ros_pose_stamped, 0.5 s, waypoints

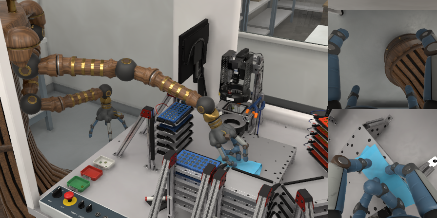R 939 -707 917, 41 -40 -82, -58 59 -57, 1, tips 0 -47 179, 22 0 178, 0 -27 121, -22 0 178. L 440 13 687, 0 0 -100, 0 -100 0, 195, tips 0 110 179, 110 0 179, 0 -110 179, -110 0 179. Camera 320 -1953 1950, 20 85 -49, 97 -23 -1
right_pose: {position: {x: 0.9395, y: -0.7074, z: 0.9172}, orientation: {x: -0.363, y: 0.883, z: -0.275, w: 0.117}}
right_gripper: {position: 0.0007}
right_thumb: {thumb_x: 0.0000, thumb_y: -0.0472, thumb_z: 0.1788}
right_index: {index_x: 0.0224, index_y: -0.0004, index_z: 0.1784}
right_middle: {middle_x: 0.0001, middle_y: -0.0270, middle_z: 0.1208}
right_ring: {ring_x: -0.0220, ring_y: 0.0003, ring_z: 0.1783}
left_pose: {position: {x: 0.4402, y: 0.0130, z: 0.6867}, orientation: {x: -1.000, y: 0.000, z: 0.001, w: 0.001}}
left_gripper: {position: 0.1954}
left_thumb: {thumb_x: 0.0000, thumb_y: 0.1097, thumb_z: 0.1789}
left_index: {index_x: 0.1098, index_y: 0.0000, index_z: 0.1788}
left_middle: {middle_x: 0.0000, middle_y: -0.1098, middle_z: 0.1788}
left_ring: {ring_x: -0.1098, ring_y: 0.0000, ring_z: 0.1788}

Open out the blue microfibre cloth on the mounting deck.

right_pose: {position: {x: 0.9396, y: -0.7071, z: 0.9082}, orientation: {x: -0.363, y: 0.883, z: -0.275, w: 0.117}}
right_gripper: {position: 0.0020}
right_thumb: {thumb_x: 0.0000, thumb_y: -0.0474, thumb_z: 0.1788}
right_index: {index_x: 0.0223, index_y: -0.0004, index_z: 0.1784}
right_middle: {middle_x: 0.0001, middle_y: -0.0257, middle_z: 0.1135}
right_ring: {ring_x: -0.0219, ring_y: 0.0003, ring_z: 0.1783}
left_pose: {position: {x: 0.4401, y: 0.0129, z: 0.6868}, orientation: {x: -1.000, y: 0.000, z: 0.000, w: 0.001}}
